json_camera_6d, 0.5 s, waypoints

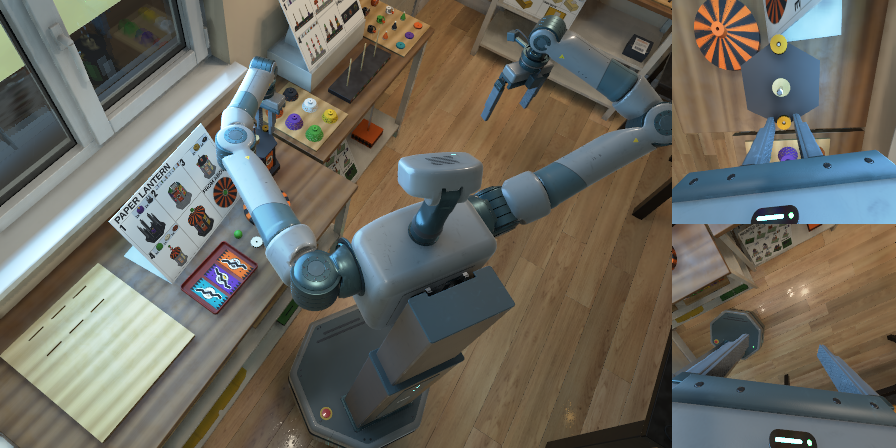R 487 -331 1411, -9 49 86, 90 -32 28, 128. L -242 -335 1696, -9 49 86, -89 -43 15, 35. Base. Camera 1490, 9 -49 -87
{"right": {"position": [0.487, -0.331, 1.411], "rotation": [-0.416, -0.808, 0.417, 0.905, -0.321, 0.281], "gripper": 0.128}, "left": {"position": [-0.242, -0.335, 1.696], "rotation": [-0.444, 0.756, -0.481, -0.891, -0.429, 0.149], "gripper": 0.035}, "base": [0.000, 0.000, 0.000]}

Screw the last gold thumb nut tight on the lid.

{"right": {"position": [0.487, -0.331, 1.411], "rotation": [-0.416, -0.809, 0.416, 0.905, -0.321, 0.280], "gripper": 0.128}, "left": {"position": [-0.242, -0.335, 1.696], "rotation": [-0.546, 0.699, -0.462, -0.833, -0.515, 0.205], "gripper": 0.000}, "base": [0.000, 0.000, 0.000]}
